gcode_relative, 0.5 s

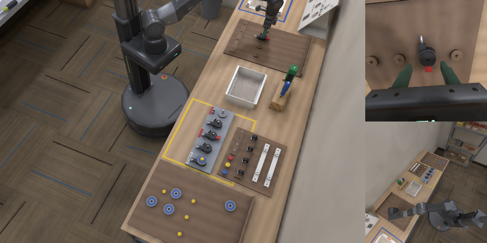R 515 545 860, 0 0 -100, -28 96 0, 61. Base. Camera 1027 -906 2189, -32 39 -86, 77 64 0

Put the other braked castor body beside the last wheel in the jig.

G91 G1 X0.4 Y3.0 Z-14.8
